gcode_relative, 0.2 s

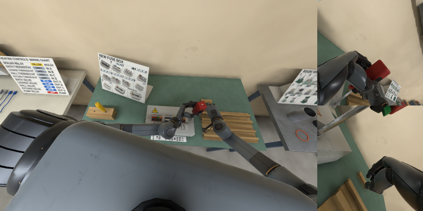R 530 -231 923, 54 -15 -83, 76 51 40, 10, tips 17 33 124, 25 60 124, 6 60 125, -13 40 67. L 424 -118 1078, 40 -92 0, -92 -40 0, 36, tips 19 -18 124, 26 -70 125, 6 -70 125, -15 -69 121. Base. Head 17 63. Camera 110 19 1627, 44 13 -89, 29 -96 0

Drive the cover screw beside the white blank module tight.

T1 G91 G1 X0.0 Y0.0 Z0.0 A0.0 B0.0 C0.0 S10.5
T2 G91 G1 X0.0 Y0.0 Z0.0 A0.0 B0.0 C0.0 S20.7
